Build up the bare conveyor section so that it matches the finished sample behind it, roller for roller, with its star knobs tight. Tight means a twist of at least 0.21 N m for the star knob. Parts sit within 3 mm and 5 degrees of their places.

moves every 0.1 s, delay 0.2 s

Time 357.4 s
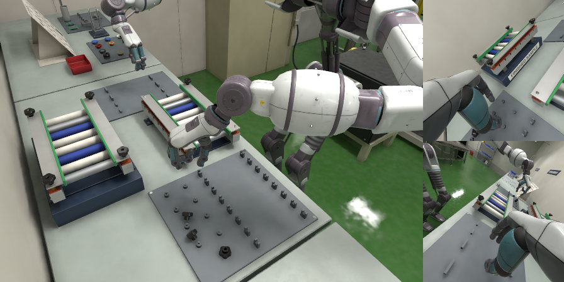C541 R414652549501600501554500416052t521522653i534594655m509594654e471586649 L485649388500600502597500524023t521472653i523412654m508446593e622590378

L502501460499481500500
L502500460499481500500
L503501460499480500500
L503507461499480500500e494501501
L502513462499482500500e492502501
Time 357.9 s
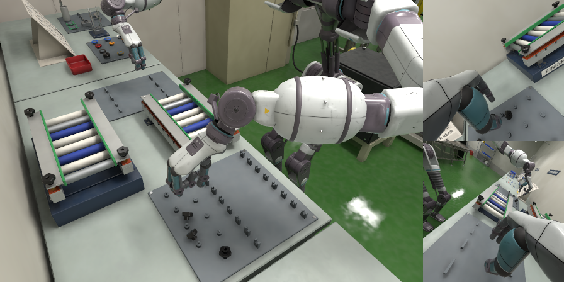C541 R414652549501600501554501416052t521522653i534594655m509594654e471586649 L487649367499600502583499556023t521472653i523412654m508446593e623589378

L501526473499487499500e492507502
L500538486499492499500e493513502
L499538495499497500500
L500532500
L500522501
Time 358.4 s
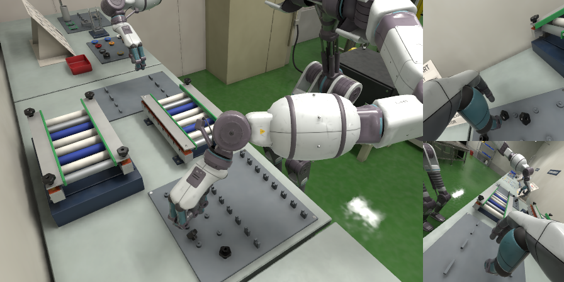C541 R414652549501600501554501416052t521522653i534594655m509594654e471586649 L488661353500600502567499575023t521472653i523412654m508446593e620592378

L500515501
L500508500
L500503500
hold
hold
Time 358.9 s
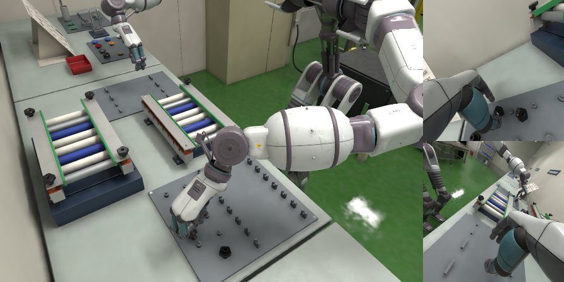C541 R414652549501600501554500416052t521522653i534594655m509594654e471586649 L488670353500600501567499574023t521472653i523412654m508446593e619597379

hold
L500505500
L500511500
L500514500
L500512500
L500510500
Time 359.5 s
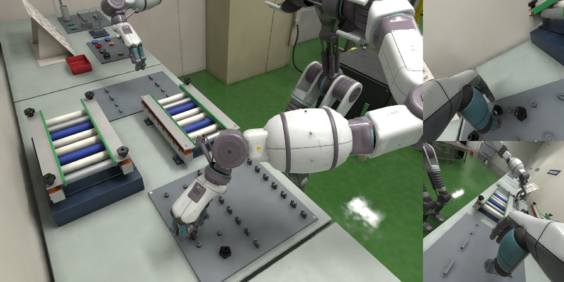C541 R414652549501600501554500416052t521522653i534594655m509594654e471586649 L488673353500600501567499574023t521472653i523412654m508446593e619598379

L500509500
hold
hold
L499500500
Lt500497500i500502500
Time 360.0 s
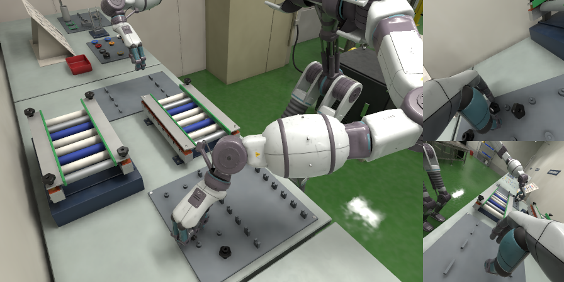C541 R414652549501600501554500416052t521522653i534594655m509594654e471586649 L488677353500600501567500574023t521472653i523412654m508446593e618600380

Lt500495500i500504500
hold
Lt500496500i500504500
Lt500497500i500504500
Lt500502500
Lt500496499i501505499m500500499
